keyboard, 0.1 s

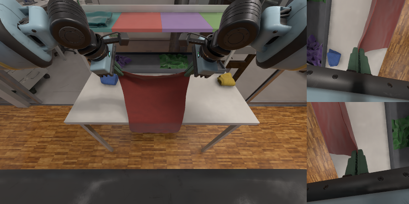R 135 264 356, -20 88 42, 0 -43 90, 2. L -131 264 359, 21 88 42, -1 43 -90, 2. Base. Head 0 52. Camera 1342, 0 78 62, 100 0 0

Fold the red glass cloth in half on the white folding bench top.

R> f6 w14 x2 L> d1 f6 w15 x2
